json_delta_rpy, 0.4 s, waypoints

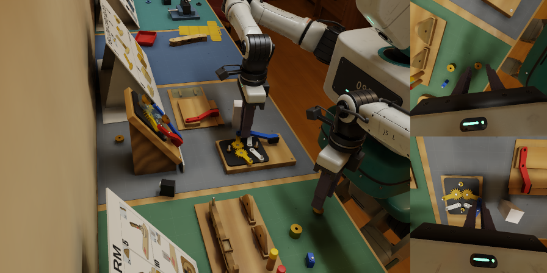R 342 -178 52, 0 0 -100, -27 -96 0, 13. L 283 112 56, 1 0 -100, -89 -45 -1, 44. Base. Camera 780 531 700, -31 -71 -64, -93 37 5

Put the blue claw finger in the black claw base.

{"right": {"position": {"x": -0.6, "y": -0.4, "z": -4.6}, "rotation": {"roll": 0.1, "pitch": 0.0, "yaw": -0.1}, "grip": 0.00}, "base": {"forward": -0.2, "left": 0.0, "turn_left": 0.0}}
